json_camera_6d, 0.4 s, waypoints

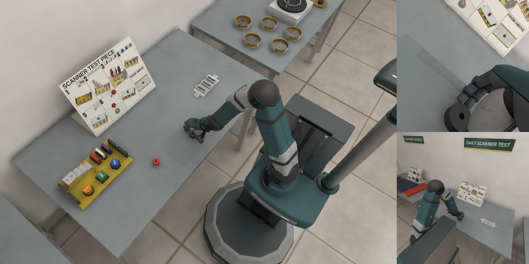R -27 11 1508, -5 53 85, -73 -59 33, 50, tips 15 15 124, 21 79 125, 4 80 125. Base. Camera 1301, 5 -53 -85
{"arm": {"position": [-0.027, 0.011, 1.508], "rotation": [-0.679, 0.603, -0.418, -0.732, -0.594, 0.333], "gripper": 0.050, "thumb": [0.015, 0.015, 0.124], "index": [0.021, 0.079, 0.125], "middle": [0.004, 0.080, 0.125]}, "base": [0.000, 0.000, 0.000]}

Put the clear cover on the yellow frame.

{"arm": {"position": [-0.027, 0.011, 1.508], "rotation": [-0.681, 0.603, -0.415, -0.731, -0.595, 0.334], "gripper": 0.038, "thumb": [0.015, 0.020, 0.124], "index": [0.021, 0.072, 0.125], "middle": [0.004, 0.072, 0.125]}, "base": [0.000, 0.000, 0.000]}
